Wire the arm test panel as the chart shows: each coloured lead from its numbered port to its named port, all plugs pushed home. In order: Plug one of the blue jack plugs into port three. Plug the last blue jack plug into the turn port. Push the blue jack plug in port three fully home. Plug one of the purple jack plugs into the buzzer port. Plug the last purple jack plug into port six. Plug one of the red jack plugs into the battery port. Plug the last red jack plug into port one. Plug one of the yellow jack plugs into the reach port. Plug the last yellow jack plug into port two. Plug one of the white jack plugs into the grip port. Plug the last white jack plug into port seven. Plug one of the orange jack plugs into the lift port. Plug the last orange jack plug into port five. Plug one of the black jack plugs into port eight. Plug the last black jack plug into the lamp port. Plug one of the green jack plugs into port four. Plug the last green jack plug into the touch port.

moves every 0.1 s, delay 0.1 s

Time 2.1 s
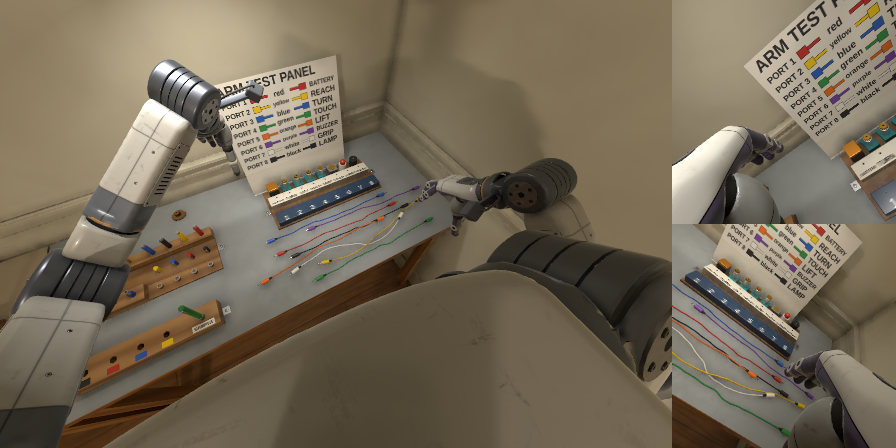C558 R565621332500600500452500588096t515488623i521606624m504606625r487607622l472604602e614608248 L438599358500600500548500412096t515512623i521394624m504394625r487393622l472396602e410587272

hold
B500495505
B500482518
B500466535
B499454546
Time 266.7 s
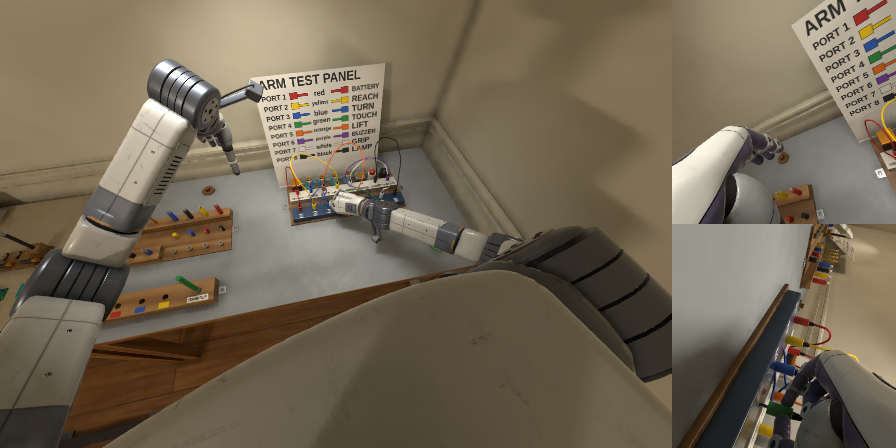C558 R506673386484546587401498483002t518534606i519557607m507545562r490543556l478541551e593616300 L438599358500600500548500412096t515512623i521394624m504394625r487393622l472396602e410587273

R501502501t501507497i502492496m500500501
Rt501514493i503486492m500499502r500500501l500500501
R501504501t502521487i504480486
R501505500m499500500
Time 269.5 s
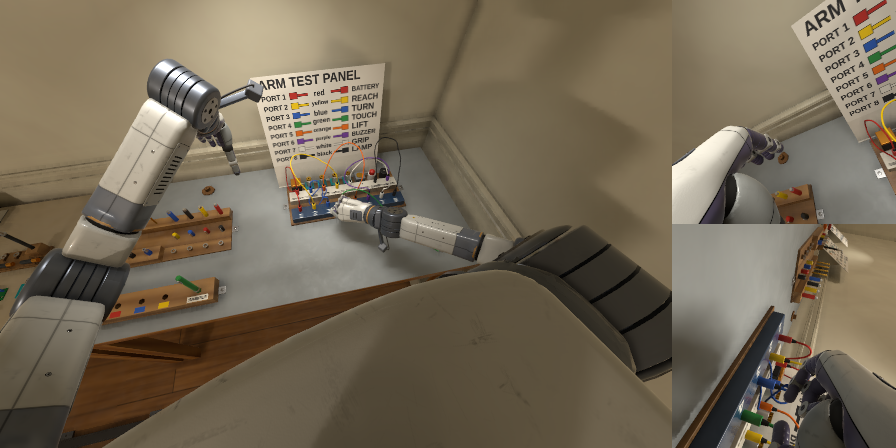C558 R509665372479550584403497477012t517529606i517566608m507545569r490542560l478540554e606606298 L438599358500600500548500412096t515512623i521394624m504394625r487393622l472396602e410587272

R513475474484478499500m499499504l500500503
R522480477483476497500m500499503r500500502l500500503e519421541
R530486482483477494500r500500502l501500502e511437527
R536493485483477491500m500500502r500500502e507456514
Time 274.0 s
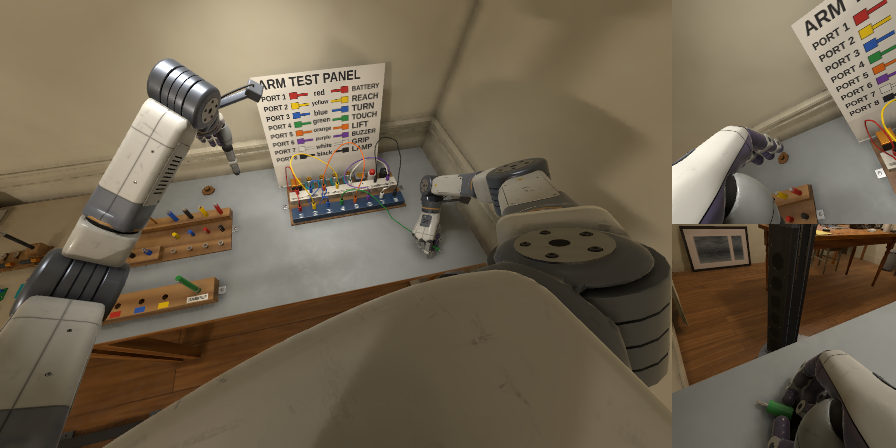C558 R588688342541586469439500421003t517533607i518558608m506543574r490541565l479539560e592589327 L438599358500600500548500412096t515512623i521394624m504394625r487393622l472396602e410587272

R496481505506502504500t501502498i501498498m500500497r500500498l500501498
R493476508511505507500t501503497i501497497r500500497l501500497
R487473513516507510500t501504498m500500497l501501497
R480471520519509512500i500496498m500500497r500500497l501501497
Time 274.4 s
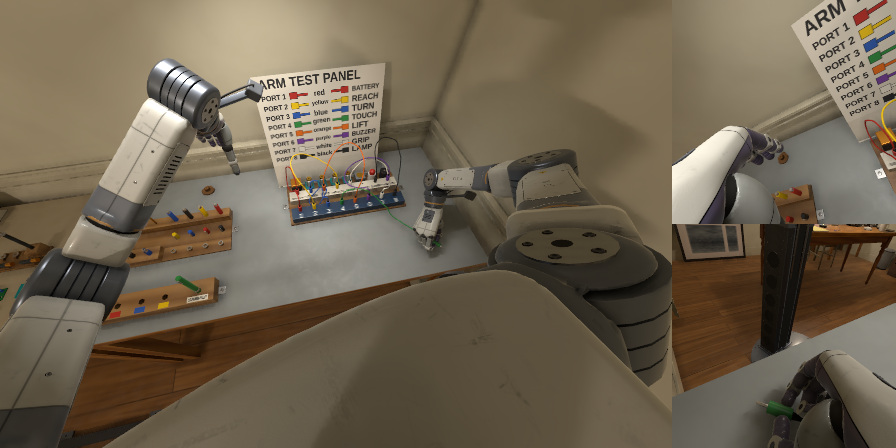C558 R586681345534591476435504424002t518534605i519557607m506543571r490541563l479539557e603579324 L438599358500600500548500412096t515512623i521394624m504394625r487393622l472396602e410587272

R473472527521510513500m500500497r500500497
R469476531521510513500t500505498i501494498m500500497l500500498
R466479534521509513500m500500497r500500497l500500498
R465482536521509513500m500500497l500500498
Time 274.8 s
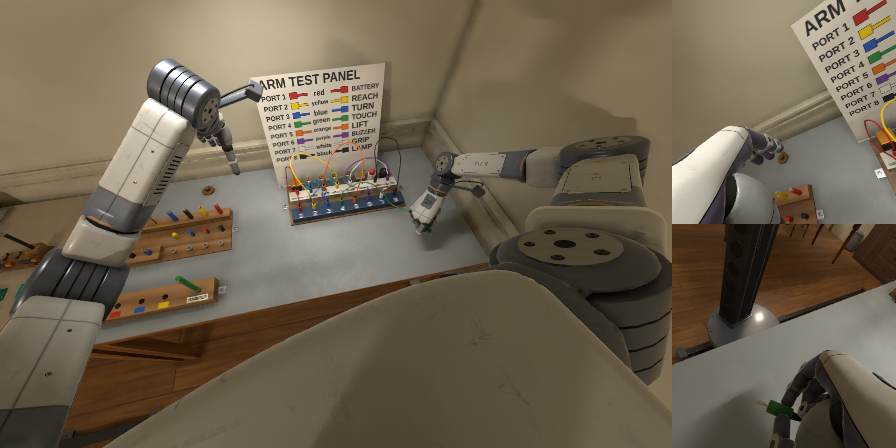C558 R574671356516599500425512435001t518534606i519557607m507544568r490541560l479540555e612570319 L438599358500600500548500412096t515512623i521394624m504394625r487393622l472396602e410587272

R464484536521509512500
R463487535521510513500t500506498i501494497m500500497r500501498l500501498
R463489535521510513500
R464490536521509513500
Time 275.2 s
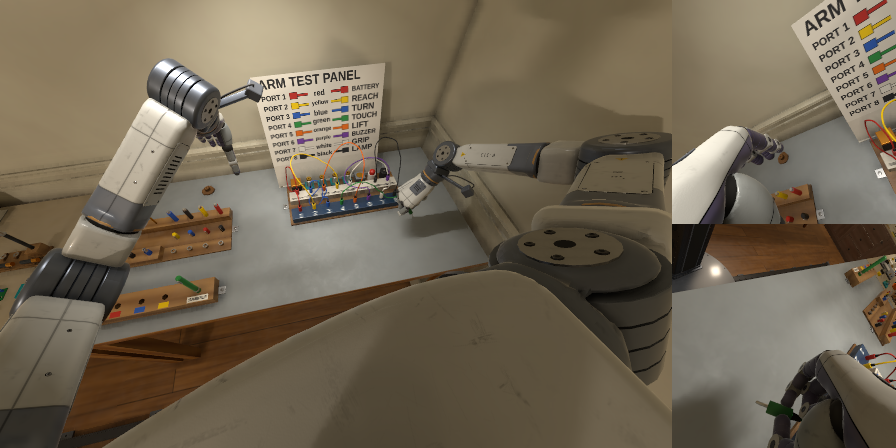C558 R558664371500596527415514450001t518534606i519557608m507544564r490541557l479541552e613568318 L438599358500600500548500412096t515512623i521394624m504394625r487393622l472396602e410587272

R464491537522509512500m500501499r499501499l500501499
R464493537522509512500
R463495538522509513500
R464498538522509513500
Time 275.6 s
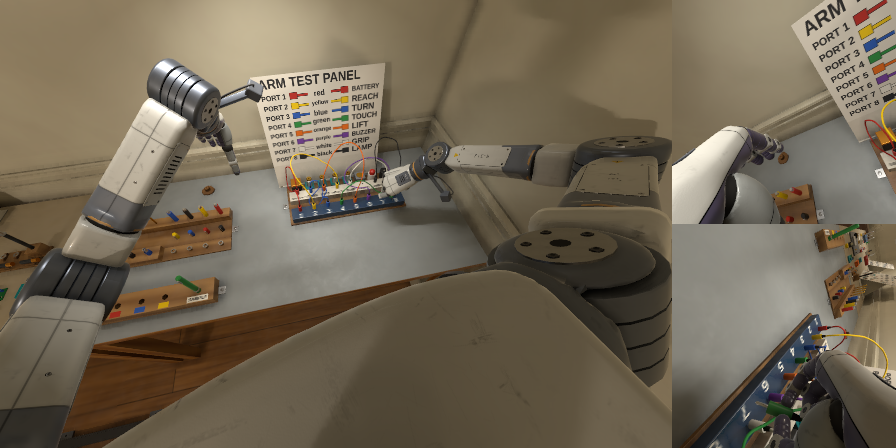C558 R543660387489584554407511465001t518535606i519557608m507544563r490542556l478542551e611573319 L438599358500600500548500412096t515512623i521394624m504394625r487393622l472396602e410587272

R466500540522509513500
R470503540521509512500
R476506536519508511500
R485509529515507508500
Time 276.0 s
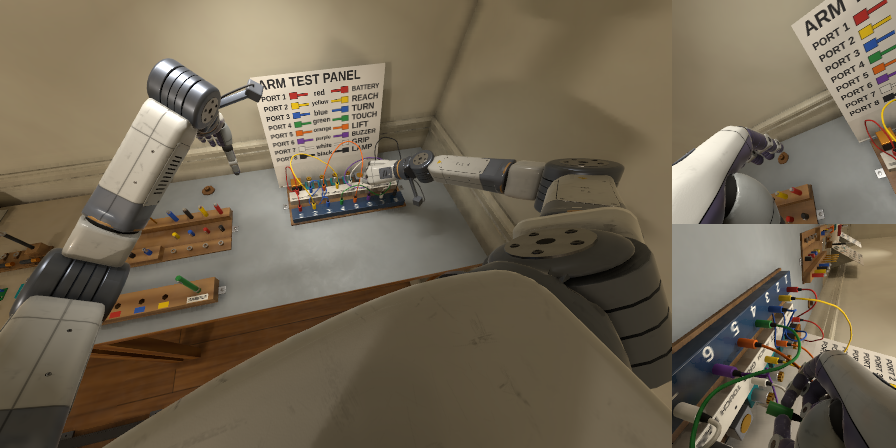C558 R530659404484563576402502478001t518535606i519557608m507545563r490542556l478542551e604589318 L438599358500600500548500412096t515512623i521394624m504394625r487393622l472396602e410587272

R492510521512506506500
R496508514508504504500
R498505505504502502500
hold
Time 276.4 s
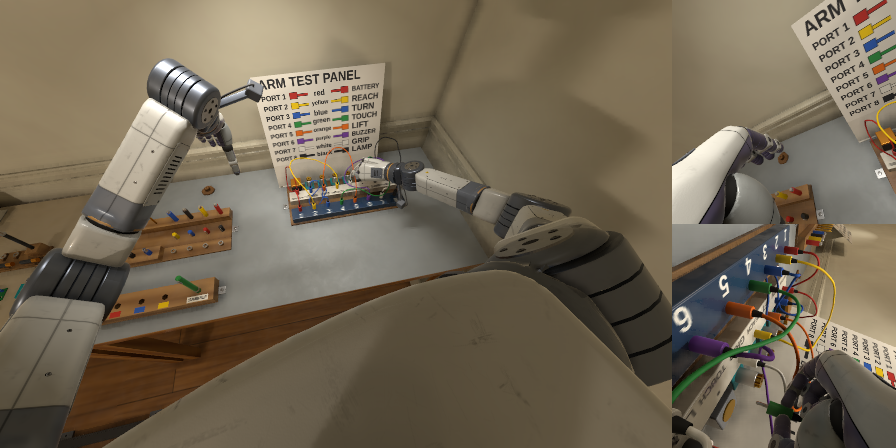C558 R526661412485550585401496485001t518535606i519557608m507545563r490542556l478542551e597602313 L438599358500600500548500412096t515512623i521394624m504394625r487393622l472396602e410587272

hold
hold
hold
hold
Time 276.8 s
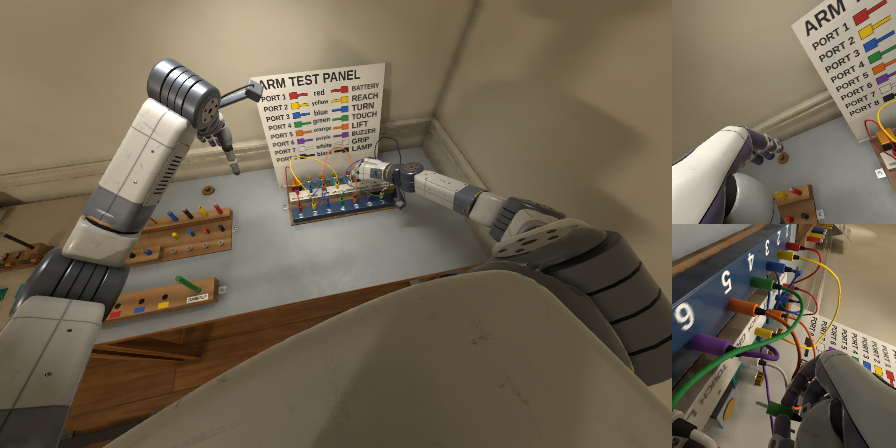C558 R526662412485550586401496485001t518535606i519557608m507545563r490542556l478542551e597602313 L438599358500600500548500412096t515512623i521394624m504394625r487393622l472396602e410587272

R499501500
hold
hold
hold
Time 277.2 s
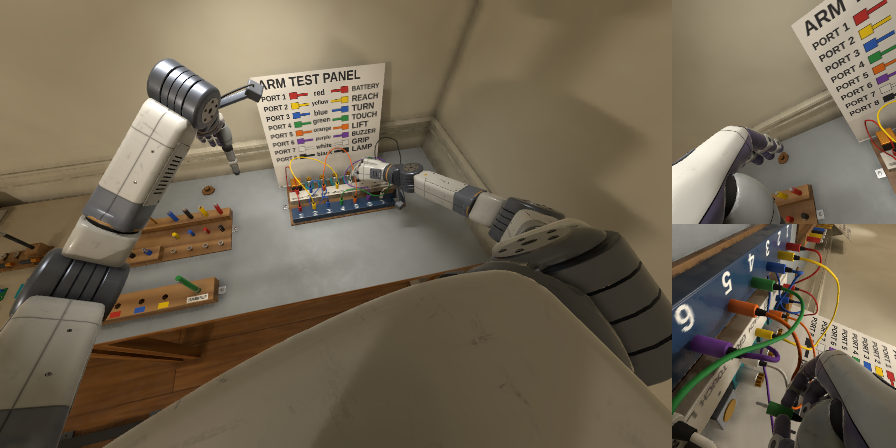C558 R526662412485550586401496485001t518535606i519557608m507545563r490542556l478542551e597603313 L438599358500600500548500412096t515512623i521394624m504394625r487393622l472396602e410587272

R500504501
R500509501500499499500
R500515501499499498500
R500517502499499498500
R500517501
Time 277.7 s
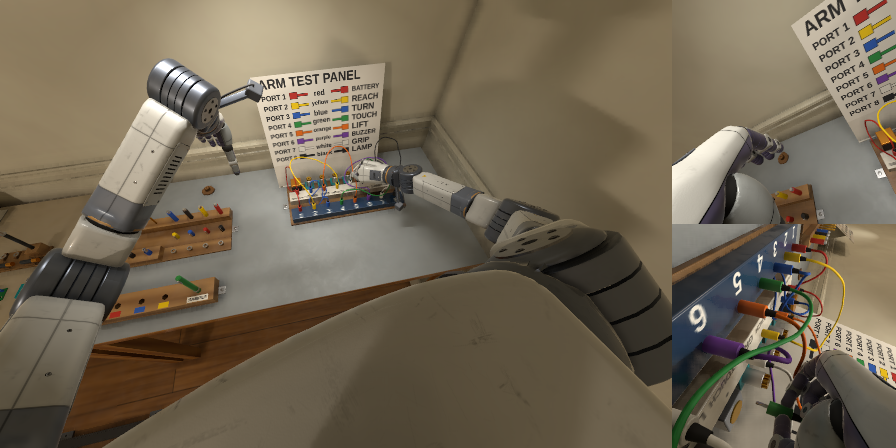C558 R526666412485550585401498484001t518535606i518557608m507545563r490542556l478542551e594605314 L438599358500600500548500412096t515512623i521394624m504394625r487393622l472396602e410587272

R501514501500499499500
R500511500
R500507500
R499506500
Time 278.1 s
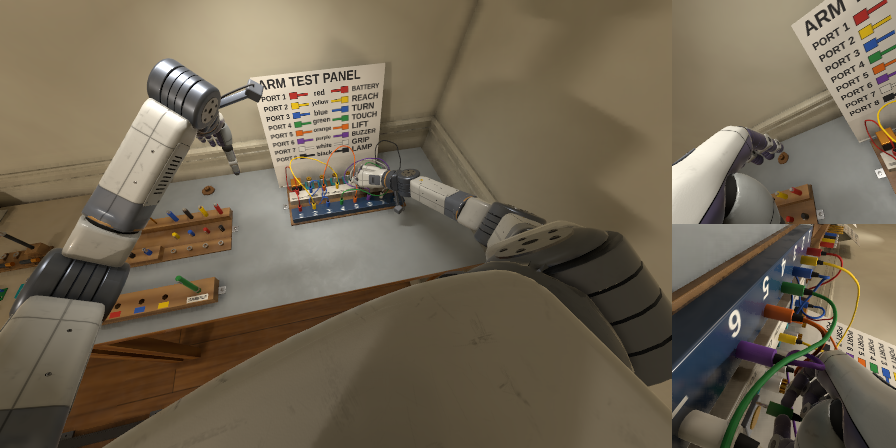C558 R526671412485551585401499483001t517535606i518557608m507545563r490542556l478542551e591608313 L438599358500600500548500412096t515512623i521394624m504394625r487393622l472396602e410587272

R500506500
R501505499
R501504498
R501504497
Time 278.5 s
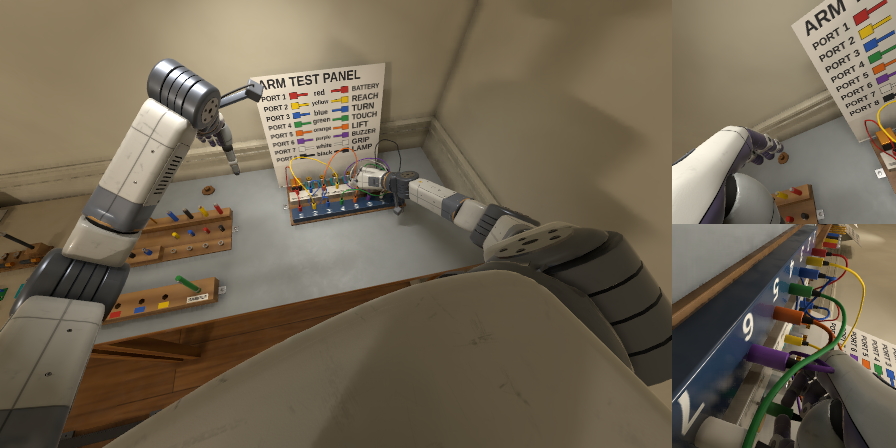C558 R526673412485551585401499483001t517535606i518557608m507545563r490542556l478542551e590609313 L438599358500600500548500412096t515512623i521394624m504394625r487393622l472396602e410587272

R502504497
hold
hold
hold
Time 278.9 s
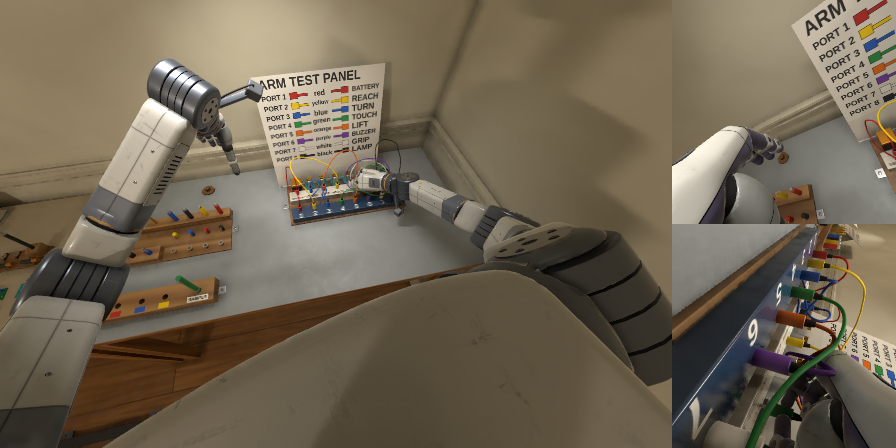C558 R526673412485551585401498483001t517535606i518557608m507545563r490542556l478542551e590609313 L438599358500600500548500412096t515512623i521394624m504394625r487393622l472396602e410587273

hold
R501503499t501508496i502491495m500500501r500501500
Rt502515492i503485491m500500502r500500501l501499501
R501505499t503522486i505479485m500500501
R502506500
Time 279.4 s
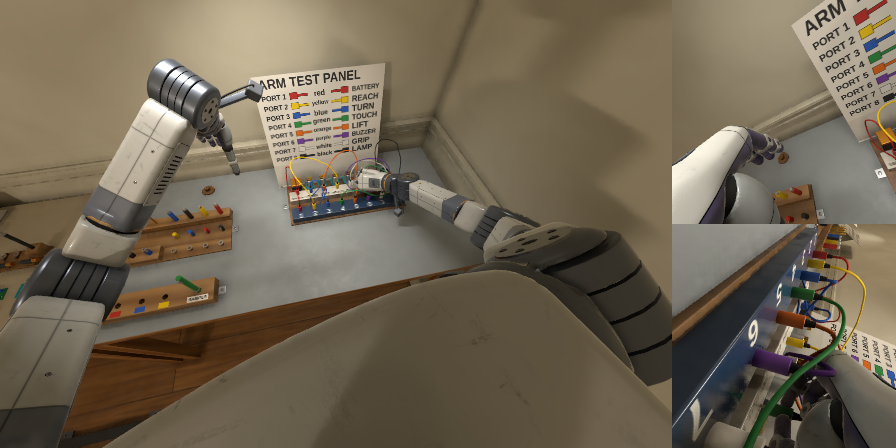C558 R526674412485551585401498483001t517535606i519557608m507545564r490542557l478541552e590609312 L438599358500600500548500412096t515512623i521394624m504394625r487393622l472396602e410587273

R502508499i505478484m500500499r500501499l500500499
R501510500t503522486
R501512499
R502513499
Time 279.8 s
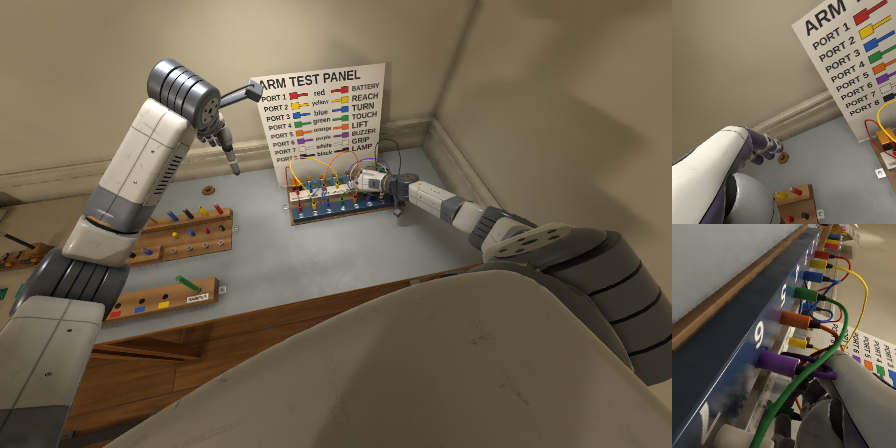C558 R526675412485551585401498483000t517535606i518557608m507545563r490543556l478541551e588610313 L438599358500600500548500412096t515512623i521394624m504394625r487393622l472396602e410587273

R502514499
R502515500
hold
R502512499
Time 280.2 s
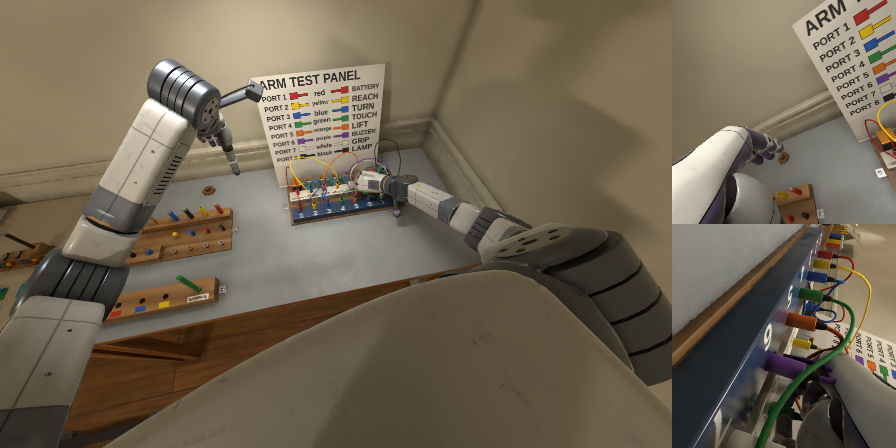C558 R526676412485551584401498484000t516535606i518557609m507545563r490543556l478541551e587611313 L438599358500600500548500412096t515512623i521394624m504394625r487393622l472396602e410587273

R502510499
R502507499
R502504499
R502501499
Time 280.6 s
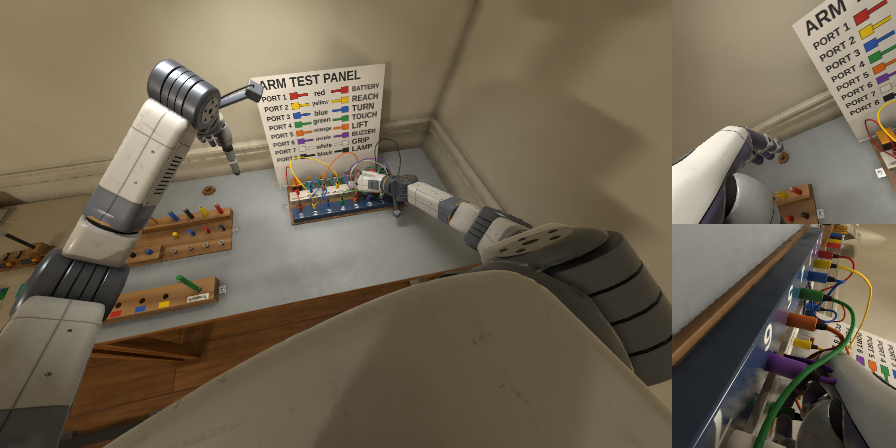C558 R526676412485552584401498484000t516535606i518557609m507545563r490543556l478541551e588610313 L438599358500600500548500412096t515512623i521394624m504394625r487393622l472396602e410587273

hold
hold
Rt504523485i505477483
hold
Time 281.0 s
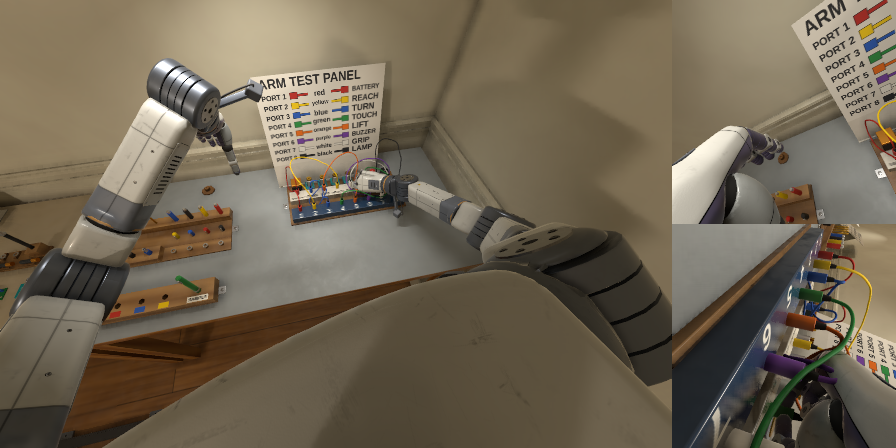C558 R526676411485552584401499484000t516535607i518557609m507545563r490543556l478541551e588610313 L438599358500600500548500412096t515512623i521394624m504394625r487393622l472396602e410587273

hold
R500500500500500500500
hold
hold
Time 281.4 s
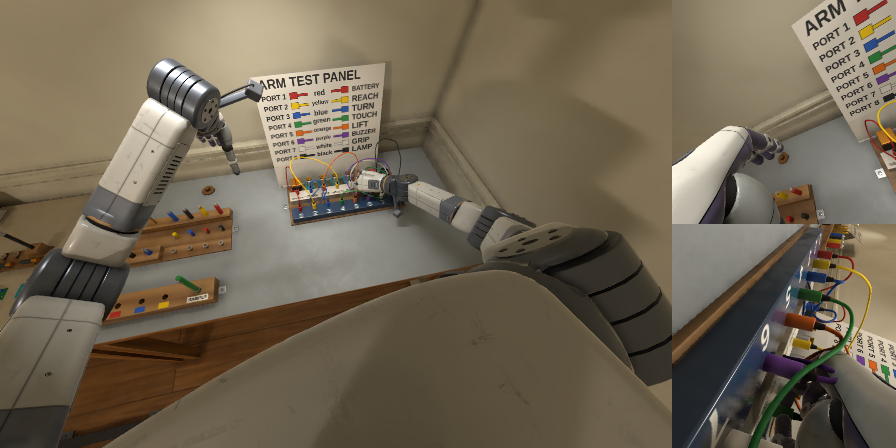C558 R526676411486553584401499484000t516536607i519557609m507545563r490543556l478541551e589609313 L438599358500600500548500412096t515512623i521394624m504394625r487393622l472396602e410587272

R501501500
R500500500500500500500
hold
hold
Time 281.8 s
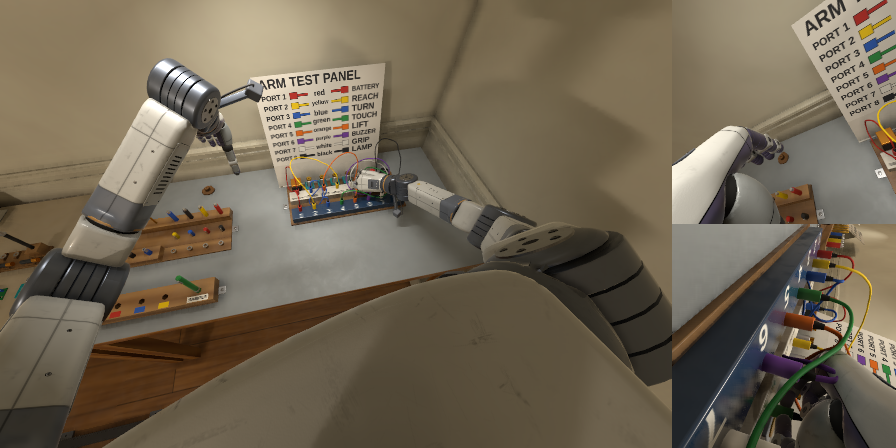C558 R526676411486554583401499484000t516536607i519557609m507545563r490543556l478541551e589609313 L438599358500600500548500412096t515512623i521394624m504394625r487393622l472396602e410587273

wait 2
Rt503515492i503486489m500500502r500499502l500499501
Rt501499499i500504497m500499507r500499504l500499503
Rt500488500i498515498m500499508r500498508l500499505
Rt500487499i498517499m500500506r500499505l501499504
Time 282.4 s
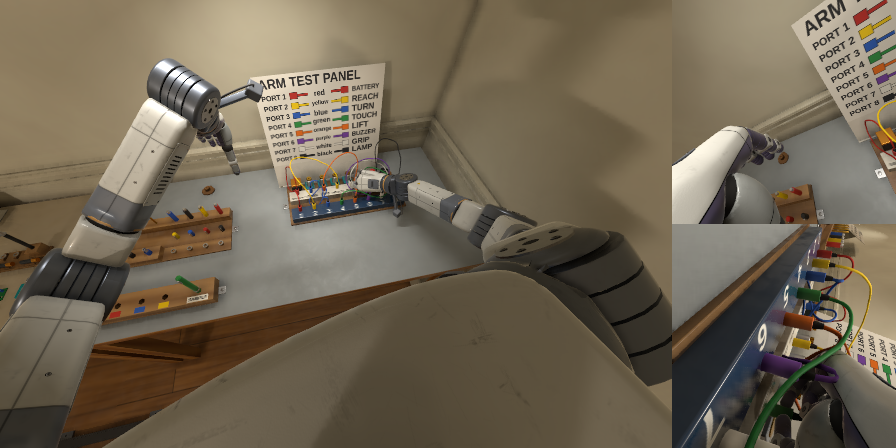C558 R526676412486553583401499484002t517535606i519559607m507544568r490542559l478540553e589609313 L438599358500600500548500412096t515512623i521394624m504394625r487393622l472396602e410587272

Rt500486500i498516500m500500505r500500502
Rt500493500i499511500r500500502l500500502
Rt499495501r500499503l500500502
R499501500t499496501i499508501r500500502
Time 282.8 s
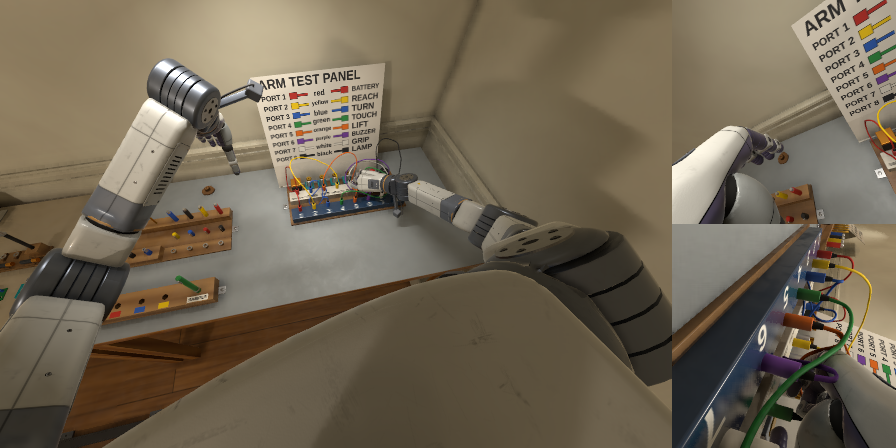C558 R527676411486553583401499485022t518522606i517573606m507543574r490541564l478540557e589609313 L438599358500600500548500412096t515512623i521394624m504394625r487393622l472396602e410587273

R500500494503499501500r500500501l501500502
R502497487t499497500i499506501
R503492479t499499500
R505483474t499501500i499502501
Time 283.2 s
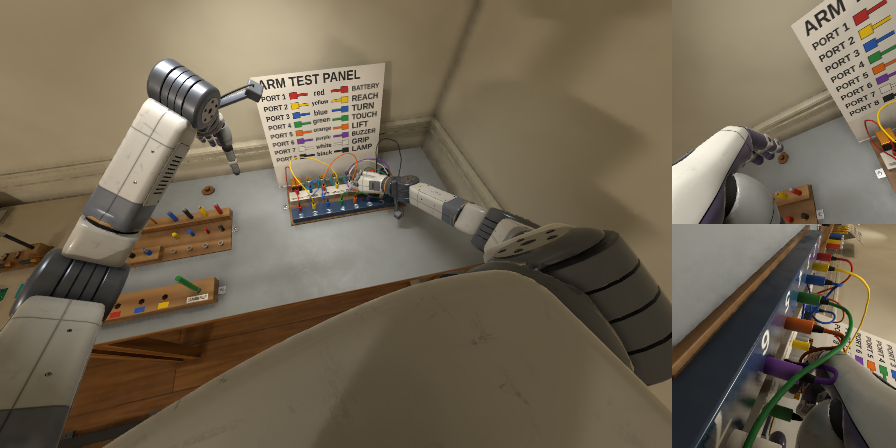C558 R527675408486552584401499484027t517519607i516578607m507543574r490541566l479539559e593609309 L438599358500600500548500412096t515512623i521394624m504394625r487393622l472396602e410587272

R506474469t500502500i500499501
R506467465i500498501
R508466461i500497500
R510469456i500497500
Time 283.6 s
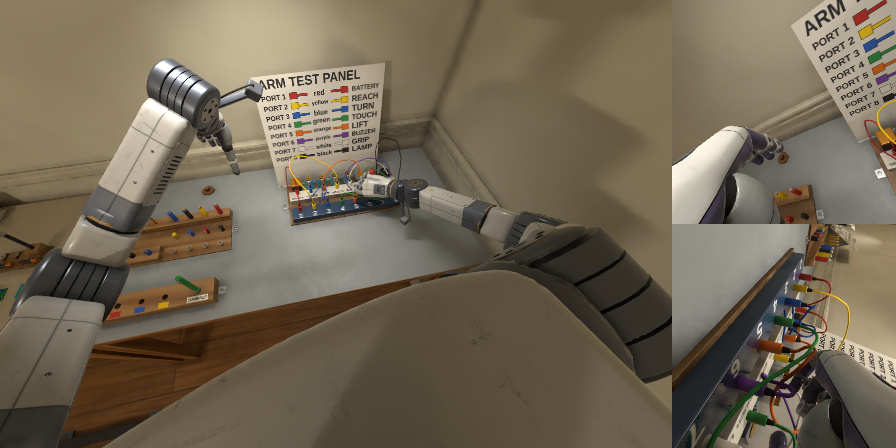C558 R530665396485551585401498484025t516520607i516577608m507543574r490541566l479539559e608600303 L437599358500600500548500412096t515512623i521394624m504394625r487393622l472396602e409587273

R512474452i500496499
R514479449
R516484449
R517487451
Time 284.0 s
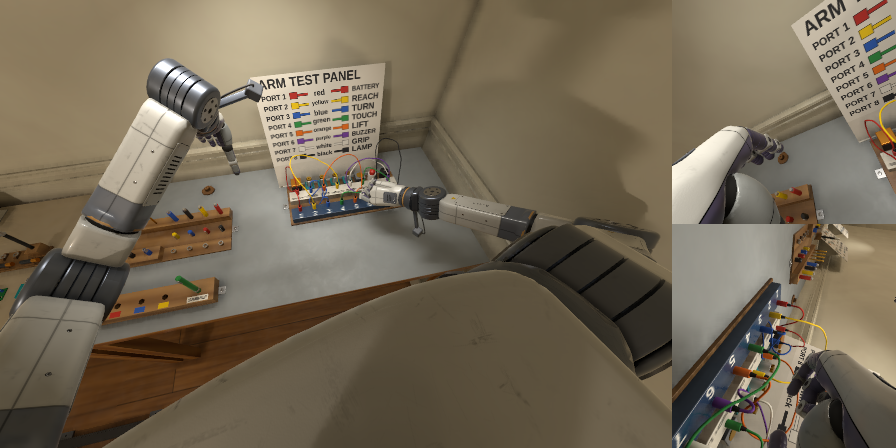C558 R535655377485551584401498484023t516521607i516573608m507543574r490541566l479539559e621591290 L438599358500600500548500412096t515512623i521394624m504394625r487393622l472396602e410587272

R515490455
R513493462501500500500
R511495472
R508497481
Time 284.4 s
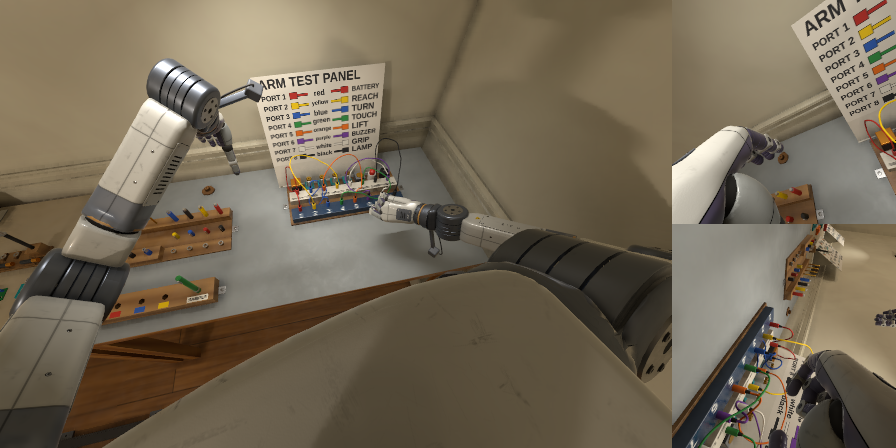C558 R541651360485551585401498483023t516521607i516573608m507543574r490541566l479539559e627588275 L438599358500600500548500412096t515512623i521394624m504394625r487393622l472396602e410587272

R504499490
R501500497
hold
hold
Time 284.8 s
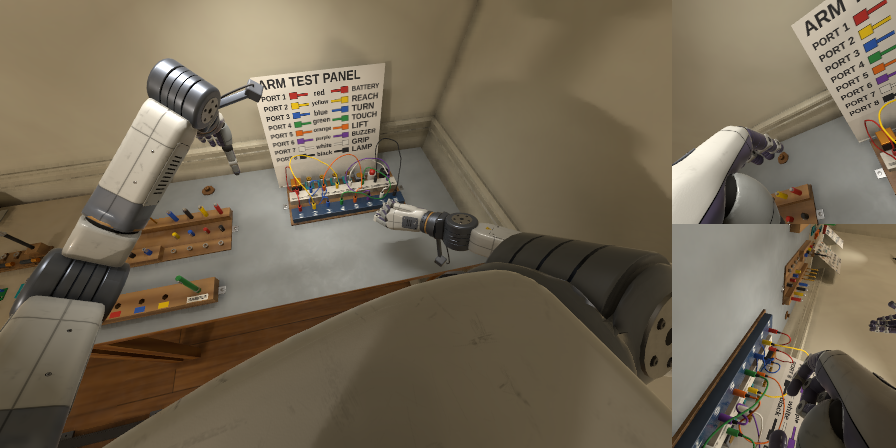C558 R543650356485551585401498483023t516521607i516573608m507543574r490541566l479539559e628587272 L438599358500600500548500412096t515512623i521394624m504394625r487393622l472396602e410587272

hold
hold
hold
hold
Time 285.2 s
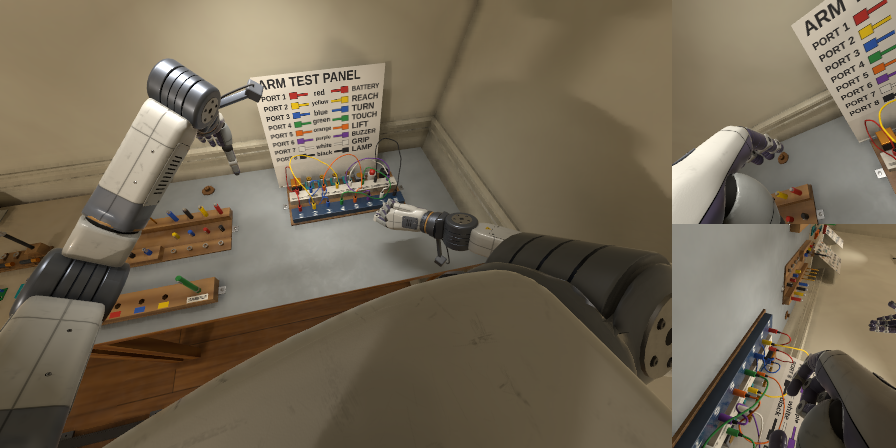C558 R543650356485551585401498483023t516521607i516573608m507543574r490541566l479539559e628587272 L438599358500600500548500412096t515512623i521394624m504394625r487393622l472396602e410587272

hold
hold
hold
hold
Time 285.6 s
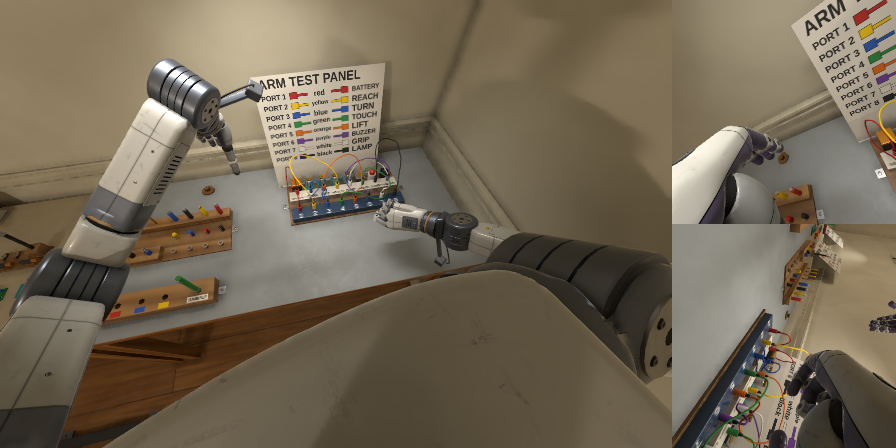C558 R543650356485551585401498483023t516521607i516573608m507543574r490541566l479539559e628587272 L438599358500600500548500412096t515512623i521394624m504394625r487393622l472396602e410587272

done
